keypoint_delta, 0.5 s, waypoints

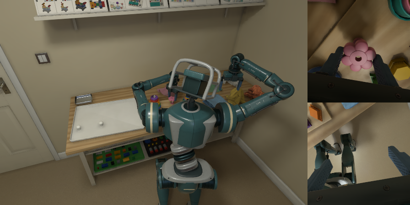R 502 620 1008, 0 100 0, 100 0 -1, 110. L 147 832 1210, 0 100 0, 68 0 -73, 58. Base. Camera 909, -1 59 81, 100 1 0

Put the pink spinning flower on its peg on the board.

L502504506497500503503500497 B500500500
